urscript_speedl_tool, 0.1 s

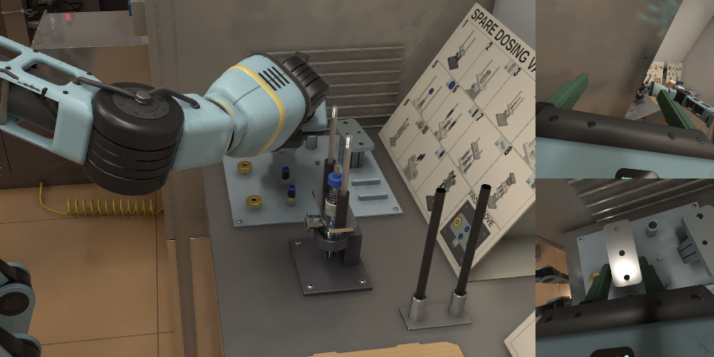R 37 580 971, -6 78 62, 100 0 10, 44. L -338 99 1235, 90 14 -40, -40 -7 -92, 110. Base. Camera 646, 1 56 83, 100 -2 0

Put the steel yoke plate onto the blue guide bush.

speedl(in_tool([0.093, -0.010, -0.159, 0.00, 0.00, 0.00]), a=5) # right
rq_move(177) # right
speedl(in_tool([0.000, 0.000, 0.000, 0.00, 0.00, 0.00]), a=5) # left
rq_move(0) # left
set_base([0.000, 0.000, 0.00])
